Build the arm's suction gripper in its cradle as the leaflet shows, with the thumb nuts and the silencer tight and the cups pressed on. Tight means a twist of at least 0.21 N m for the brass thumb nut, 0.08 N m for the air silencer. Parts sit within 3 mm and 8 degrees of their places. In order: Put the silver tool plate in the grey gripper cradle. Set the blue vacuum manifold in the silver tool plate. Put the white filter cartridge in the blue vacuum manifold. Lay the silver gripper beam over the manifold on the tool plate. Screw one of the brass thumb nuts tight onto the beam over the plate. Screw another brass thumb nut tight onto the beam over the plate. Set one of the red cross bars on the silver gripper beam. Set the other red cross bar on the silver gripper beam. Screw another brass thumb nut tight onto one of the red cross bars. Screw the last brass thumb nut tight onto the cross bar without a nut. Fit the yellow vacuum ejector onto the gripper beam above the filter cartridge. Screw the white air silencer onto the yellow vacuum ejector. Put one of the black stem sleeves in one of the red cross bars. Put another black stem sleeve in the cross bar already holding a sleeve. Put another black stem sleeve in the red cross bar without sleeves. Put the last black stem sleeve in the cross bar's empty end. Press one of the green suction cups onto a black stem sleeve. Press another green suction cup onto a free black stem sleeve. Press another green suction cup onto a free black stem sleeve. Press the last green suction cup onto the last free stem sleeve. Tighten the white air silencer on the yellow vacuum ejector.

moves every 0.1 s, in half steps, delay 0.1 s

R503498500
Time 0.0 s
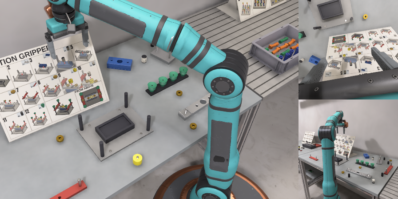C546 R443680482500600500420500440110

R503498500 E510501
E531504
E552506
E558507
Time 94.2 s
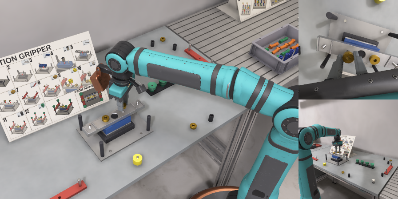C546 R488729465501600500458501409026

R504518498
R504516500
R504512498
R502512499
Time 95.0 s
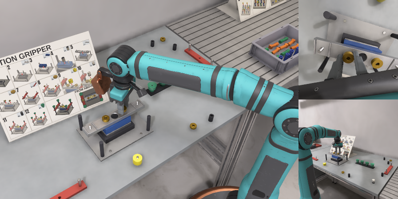C546 R488733465500600500458500409026

R502504499500584500500
R502504499500616500500
R503504500500626500500
R503502500500630500500
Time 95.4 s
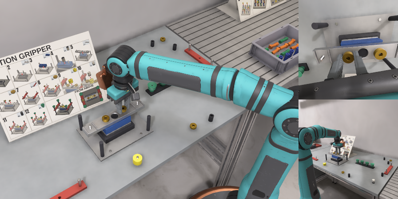C546 R488734465500600500418500443026

R502502501500632500500
R502502501500632500500
R502502500500632500500
R502502500500632500500
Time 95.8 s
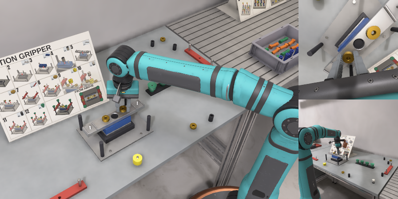C546 R488734465500600500401500515026

R502502502500632500500
R503502501500632500500
R503500501500632500500
R503500500500632500500
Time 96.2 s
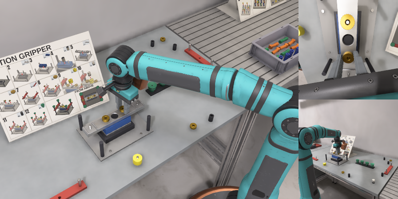C546 R488734465500600500431500572026

R504500501500632500500
R504500502500632500500
R504500501500626500500
R504500500500590500500
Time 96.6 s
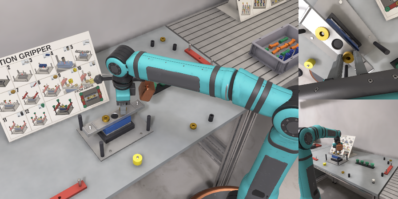C546 R488734465501600500508500600026

R504500502500550500500
hold
hold
hold
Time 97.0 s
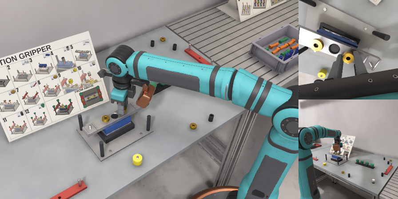C546 R488734465501600500529500596026

hold
R504500501500500500510
R504500501500500500508
hold
hold
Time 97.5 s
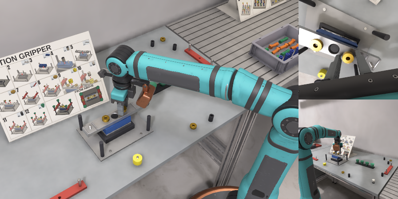C546 R488734465501600500529500596034

R501496497500476500500
R501498497500432500500
R501498498501390502500
R502498500500366502500
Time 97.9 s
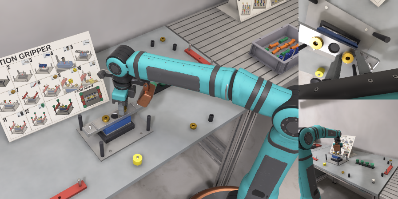C546 R488734465501600500509500600034

R504496500500358500500
R502498498502356500500
R503498499502356501500
R501498498502356501500
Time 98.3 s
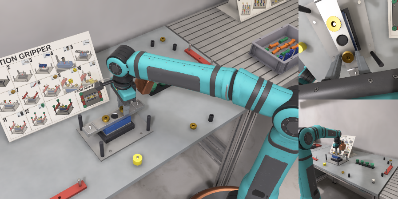C546 R488734465500600500434500575034

R503498500500356500500
R502498499500356500500
R502498499500356500500
R502496500500356502500
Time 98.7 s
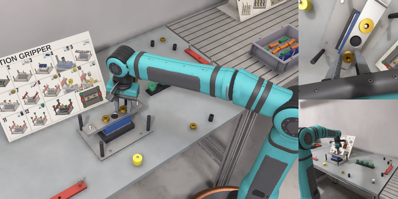C546 R488734465500600500400500502034

R502496498500356502500
R502498499500356500500
R503498499500356500500
R503498500500356500500
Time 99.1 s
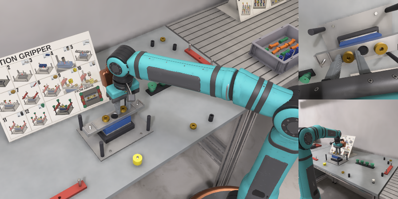C546 R488734465500600500424500435034

R503498500500356500500
R502498499501356502500
R502498500500356502500
R502498498500356500500
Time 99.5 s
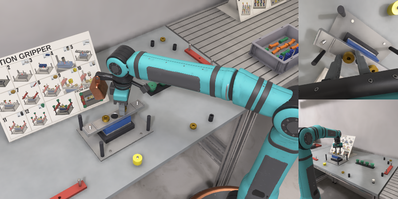C546 R488734465500600500497500400034

R502498498500356500500
R503498499498356499500
R503496499498356499500
R503496500500356500500
